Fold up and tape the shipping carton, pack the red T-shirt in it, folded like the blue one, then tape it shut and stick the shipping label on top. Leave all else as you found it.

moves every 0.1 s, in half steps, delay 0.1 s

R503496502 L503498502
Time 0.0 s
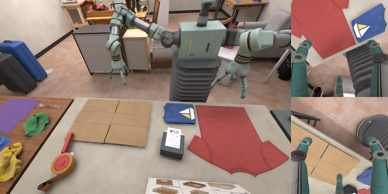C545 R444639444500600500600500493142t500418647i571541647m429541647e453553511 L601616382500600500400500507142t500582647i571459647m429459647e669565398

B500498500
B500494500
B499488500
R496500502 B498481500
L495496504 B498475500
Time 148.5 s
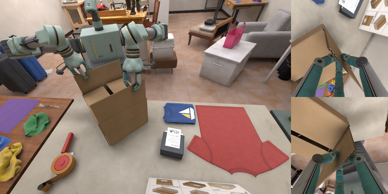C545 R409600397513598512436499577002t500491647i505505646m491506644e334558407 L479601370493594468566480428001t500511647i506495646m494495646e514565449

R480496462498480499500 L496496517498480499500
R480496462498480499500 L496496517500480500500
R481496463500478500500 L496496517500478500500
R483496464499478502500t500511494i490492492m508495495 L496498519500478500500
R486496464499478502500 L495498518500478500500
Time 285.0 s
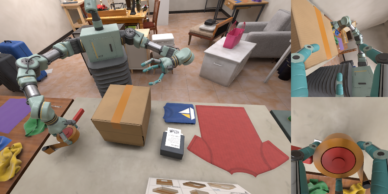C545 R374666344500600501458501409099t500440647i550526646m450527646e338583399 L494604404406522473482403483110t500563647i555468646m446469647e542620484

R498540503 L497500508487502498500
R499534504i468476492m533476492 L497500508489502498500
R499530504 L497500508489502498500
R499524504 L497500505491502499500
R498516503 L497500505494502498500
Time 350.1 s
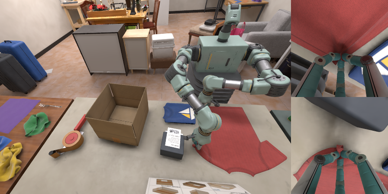C545 R564681334500600501532500595002t500493647i509506646m493506646e533598394 L588683403500600500451500413004t500515644i508500645m493501646e652610378

R513470502497500501500 L506486502
R516466501 L508486503
R521462502 L509484501
R524458500 L509482501
R529458500497500501500 L512482501
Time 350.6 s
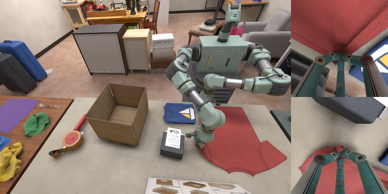C545 R567675334500600499532501595002t500493647i509506646m493506646e534593395 L589680403500600500451500413004t500515644i508500645m493501646e653608377

R532458500 L512482501
R534458499497500501500 L513482502
R540460498497500501500 L513482502
R543462498 L514482500
R546462497496500499500 L516482501
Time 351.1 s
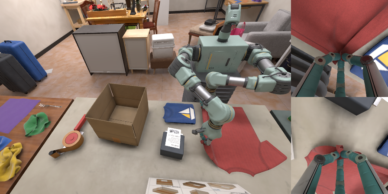C545 R573667334500600498532502595002t500493647i509506646m493506646e537589395 L591677403500600500451500413004t500515644i508500645m493501646e655606377

R546464497 L517482500
R549466499496500499500 L517484500
R550468498 L517484500
R552470499494502501500 L517486500
R553474497 L519486501
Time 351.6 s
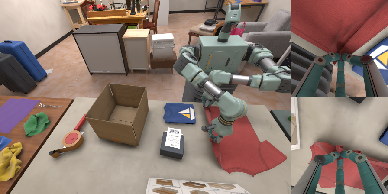C545 R583660332500600495532505595002t500493647i509506646m493506646e545585394 L595674402500600500451500413004t500515644i508500645m493501646e659604377

R553486497494500501500 L519492501
R551500496 L519496501
R550510498496500499500 L517500500
R550516498496500499500 L517502500
R550518498 L516504501
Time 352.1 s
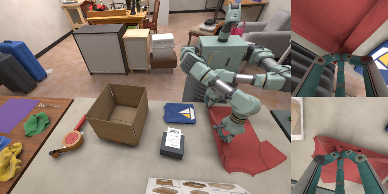C545 R594659331500600492532508594002t500493647i509506646m493506646e552585392 L599673402500600500451500413004t500515644i508500645m493501646e662603376

R548520497496500499500 L516506501
R546524497 L516506501
R543528498496500499500 L517506500
R540530498 L514508500
R537530499494500501500 L513508502
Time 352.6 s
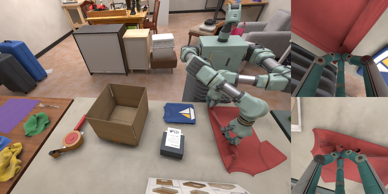C545 R604664330500599489532510594002t500493647i509506646m493506646e559590390 L602675402500600500451500413004t500515644i508500645m493501646e665604376

R534530499 L512510501
R532530500 L512510501
R527530499497500501500 L509510501
R522532500 L507508500
R517530500 L506508502
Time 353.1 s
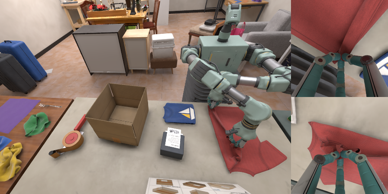C545 R611672329499599487532512594002t500493647i509506646m493506646e565594388 L604677401500600500452500413004t500515644i508500645m493501646e667606375

R513528502 L503508502
R511524502498500499500 L503508502
R506520502 L503506502
R503516502 L503506502
R503514502 L501504503
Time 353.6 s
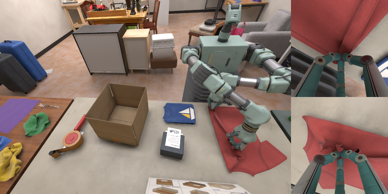C545 R614677329499599487532513594002t500493647i509506646m493506646e567598387 L605679401500600500451500413004t500515644i508500645m493501646e668607375

R501512503 L501504503
R501508503
R501504503
R501502503 L499500502
hold
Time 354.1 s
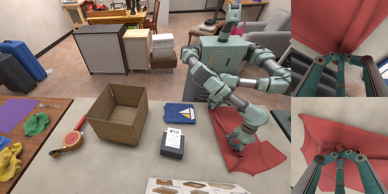C545 R614680329500599487532513594002t500493647i509506646m493506646e567600387 L605680401500600500451500413004t500515644i508500645m493501646e668608375

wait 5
R499496502 L499498502
hold
hold
hold
R496496502 L498498503
R493496503 L498496503
R489494505 L493496503
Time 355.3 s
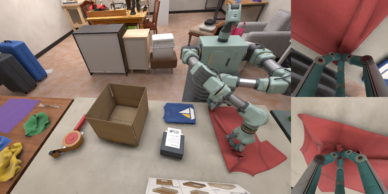C545 R614680329500599486532513594002t500493647i509506646m493506646e567600387 L605680401500600500451500413004t500515644i508500645m493501646e667608375

R485492504 L491494503
R482490505 L488494504
R479490505 L488494504
R479490505 L488494504
R479488505 L488494504
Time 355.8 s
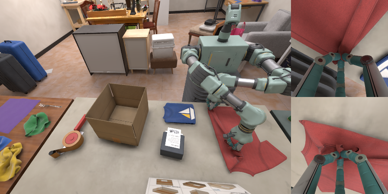C545 R610679329500599486532513594002t500493647i509506646m493506646e563598387 L602680402500600500451500413004t500515644i508500645m493501646e665608375

R479488505 L488492504
R479488505 L488492504
R481490504 L488494504
R482490505 L488494504
R487492505
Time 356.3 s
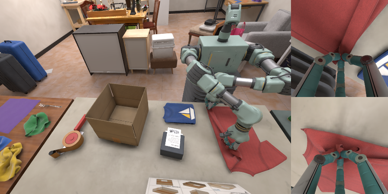C545 R605677330500599486532513594002t500493647i509506646m493506646e559596388 L600679402500600500451500413004t500515644i508500645m493501646e662607376

R491494503
L498498503
L499498502
hold
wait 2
R506510502 L505504503
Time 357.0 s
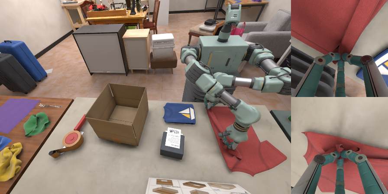C545 R604677330500599486532513594002t500493647i509506646m493506646e558596388 L599678402500600500451500413004t500515644i508500645m493501646e662607376

R512520503 L511510502
R512520503 L511510502
L506506502
hold
hold
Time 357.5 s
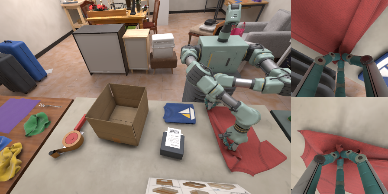C545 R606680330500599486532513594002t500493647i509506646m493506646e559598388 L600680402500600500451500413004t500515644i508500645m493501646e663608375

hold
R499496502
R496494502
R492490504 L499496502
R488486504 L496496502
R482482505 L493496503
R479478505 L493496503
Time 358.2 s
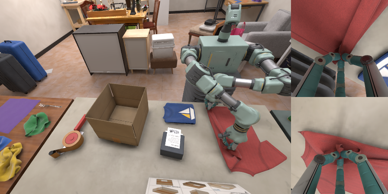C545 R605679330500599486532513594002t500493647i509506646m493506646e558597388 L600680402500600500451500413004t500515644i508500645m493501646e662608376

R474476506 L492496504
R471472507 L491494503
R464472507 L488496504
R461470507 L488496504
R457470507 L487496505
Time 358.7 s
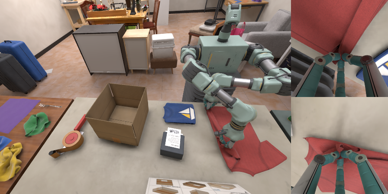C545 R599674331500599486532513594002t500493647i509506646m493506646e553594389 L598680402500600500451500413004t500515644i508500645m493501646e661608376

R456472508 L485496504
R454476510 L485498504
R453478509 L485500504
R450482510 L485502504
R451486508 L483502503
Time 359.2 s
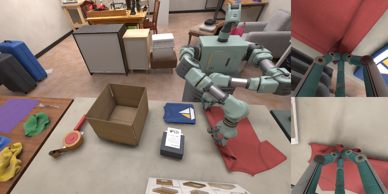C545 R588669332500599486532513594002t500493647i509506646m493506646e543589393 L594680403500600500451500413004t500515644i508500645m493501646e657608377

R458486508 L485504504
R469486506 L489502505
R492482504 L499498502
R513480502 L507494500
R536478498 L517490500
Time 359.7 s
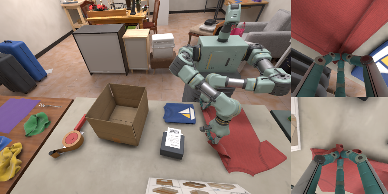C545 R581666333500599486532513594002t500493647i509506646m493506646e539587395 L591680403500600500451500413004t500515644i508500645m493501646e655609377

R548478497 L522488500
R553484497 L523488499
R550490498 L520492499
R544502499 L517496500
R540512498 L516498501
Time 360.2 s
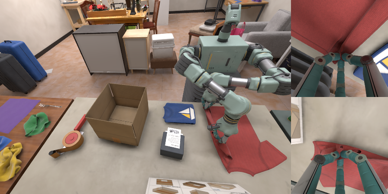C545 R590663332500599486532513594002t500493647i509506646m493506646e545586393 L595679403500600500452500413004t500515644i508500645m493501646e658607376

R538522497 L513500502
R538528497 L513502502
R536530498 L512502501
R532530500 L512502501
R530530501 L509502501
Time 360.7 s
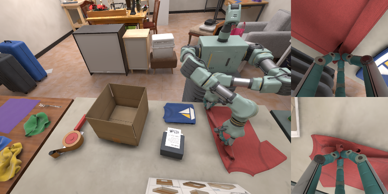C545 R599669331500599487532513594002t500493647i509506646m493506646e553591390 L598679402500600500451500413004t500515644i508500645m493501646e661608376

R527530499 L509502501
R524528500 L509502501
R522528500 L509502501
R517524500
R516522501 L503500502
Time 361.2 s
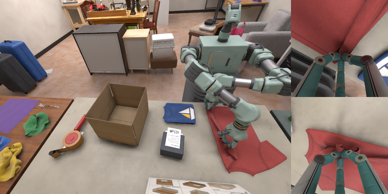C545 R603675331500599486532513594002t500493647i509506646m493506646e557595389 L600680402500600500451500413004t500515644i508500645m493501646e662608376

R512518501 L503500502
R509514501
R506508502
R505504503
R503502502
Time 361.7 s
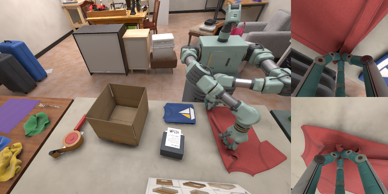C545 R606679330500599487532513594002t500493647i509506646m493506646e559598388 L600681402500600500451500413004t500515644i508500645m493501646e663608375

hold
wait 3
Rt500527481i469481473m531480472 Lt500481489i468514474m533514472
Rt500517488i478486482m521485482 L502500501t500488493i478508483m523508482
Rt500496496i499498495m500498495 Lt500502500i499496497m501496496
Rt500481500i514507500m484507500 Lt500512503i514487501m485486501
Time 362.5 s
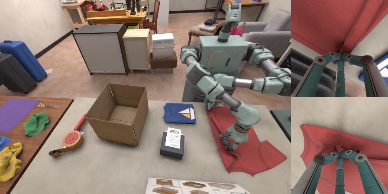C545 R606680330500599486532513594002t500493647i509506646m493506646e559598387 L600681402500600500451500413005t500515643i508500645m493501646e663608375

Rt500478501i517509501m481509501 Lt500514504i517485502m482485501
Rt500481502i516510503m481510503 Lt500513503i517487502m482487502
Rt500493500i507505501m492504501 Lt500504501i508495501m491494501
Ri502501500m498501500 Lm498499500
Rt500502500m501499500 Li500501500
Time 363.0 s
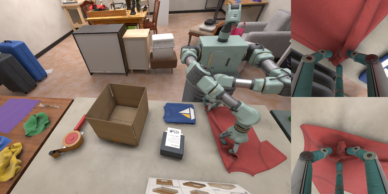C545 R606680330500599486532513594043t500470646i525515646m474515646e559598388 L600681402500600500451500413043t500529647i525485646m475485646e663609375

L503498502i499501500m501501500
R503498502 L504498501
R506500502 L507500500
R511500502 L509500501
R513500502 L513500502
R513500502 L516500501
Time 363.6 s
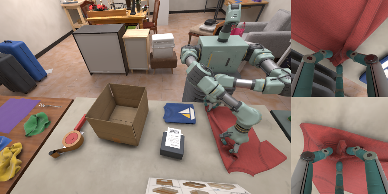C545 R608680330500599486532513594041t500472647i525514646m475514646e561599387 L602681402500600500451500413041t500529647i524486646m476486646e664609375

R519500501 L519500501
R522498500 L522500500
R530496499 L524498500
R534496499 L530498499
R540496498 L533498498
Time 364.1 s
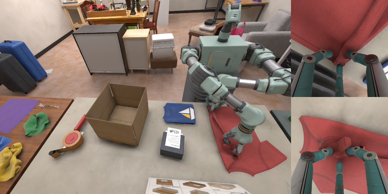C545 R612680330500599486532513594041t500472647i525514646m475514646e564600387 L606682402500600500451500413041t500529647i524486646m476486646e668609375

R540498498 L536498498
R540496498 L538496497
R539494500 L538494497
R537484499 L536486498
R537472499 L536478498
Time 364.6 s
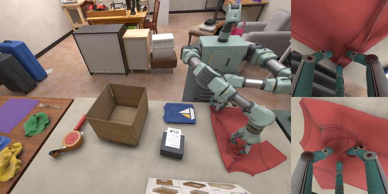C545 R621680329500599487532513594041t500472647i525514646m475514646e574601387 L614681401500600500451500413041t500529647i524486646m476486646e677608375

R534454499 L534466499
R532442500 L536458498
R521438502500498500500 L536452498498498499500
R508440506502496501500 L537452496498496499500
R497444512502492501500 L537456491500492500500
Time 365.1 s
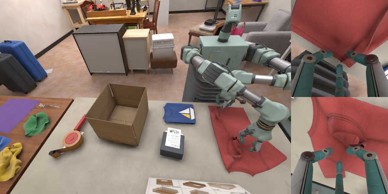C545 R627670328499599487531513594041t500472647i525514646m475514646e579598388 L622674400500600500452500412041t500529647i524486646m476486646e684603375

R488444518503490502500 L537456489500490500500
R479446527504490501500 L537456484501490498500
R472444534504490501500 L540456481501490498500
R463444540504490501500 L540456477500490500500
R458444544504490501500 L538456473500490500500
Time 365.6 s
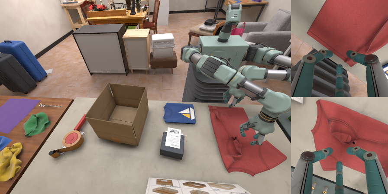C545 R623658333499599489524511597041t500472647i525514646m475514646e573587390 L631664396500600500459500409041t500529647i524486646m476486646e697596379

R453448548504490501500e447450517 L536458471500490500500
R451454547504490501500 L534460472498490499500
R452460545504492501500 L530464477498492499500
R456464540504494501500 L525468478498492499500
R461470536 L520474482
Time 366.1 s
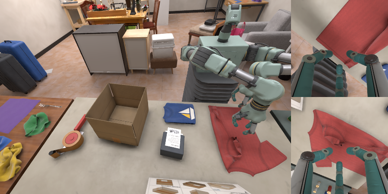C545 R614649342500600491518508598041t500472647i525514646m475514646e563578394 L638657390500600500465499407041t500529647i524486646m476486646e706592383

R468476529502496501500 L516478487501496498500
R475484522502496501500 L511484491
R483488515 L507490493500498500500
L504494498
hold
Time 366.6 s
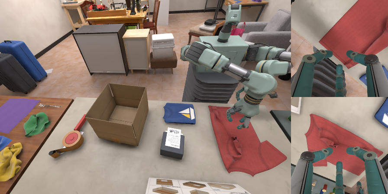C545 R609645346499600493515507599041t500472647i525514646m475514646e556573397 L641653387500600500467500406041t500529647i524486646m476486646e710589385

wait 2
R501498503 L495498504498498499500t500494499i496502500m504502500
R502502501 L491502506499496497500
R503506499 L483506508497490493500t500495500i496502500m504502500
R504512498 L475510512496486492500t500498499i497502499m503502499
R506516495 L464516517493480488500t500493497i491506496m510506496
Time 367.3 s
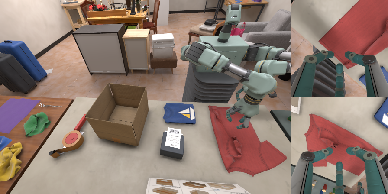C545 R609646346499600493515507599041t500472647i525514646m475514646e556574396 L639654388502600499471500404031t500523646i521488646m479488646e706589384

R507520493 L457520521491476484500t500498499i498501499m502502499
R508524491 L450524524490472483500t500495499i494504498m506504498
R508526491 L447524524488470482500t500505502i504497502m496498502
R510528492501500498500 L446524526488470482500t500503502
R510528492 L446524526489470480500i504497502
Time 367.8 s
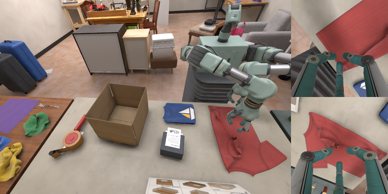C545 R611651344499600493515507599041t500472647i525514646m475514646e558577394 L631658391513599495487496401020t500519645i515491644m485492644e690589379

R511528491 L447526524489470480500m498498501
R511528491 L445526523491470482500
R510526490500500500500 L446526526490468483500
R511526491 L446526526488468482500
R511528491 L446526526488470482500
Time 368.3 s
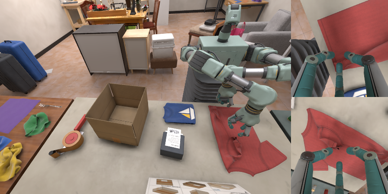C545 R613657342500600494515506599041t500472647i525514646m475514646e561582392 L620664396528596492508489401028t500522647i519489646m481489646e667591378

R511526491500500500500 L446526526489470480500
R510526492 L449526526491470482500
R512524493 L453524523490472483500
R511522495 L460520519490476486500
R509518494 L467516516493480488500
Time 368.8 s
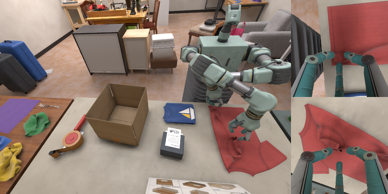C545 R615664339500600494515506599041t500472647i525514646m475514646e565588390 L608670401545589493530478407028t500522647i519489646m481489646e642596383

R507512497 L478510511496486492500
R506506499 L486506507496490495500
L492502504
hold
hold
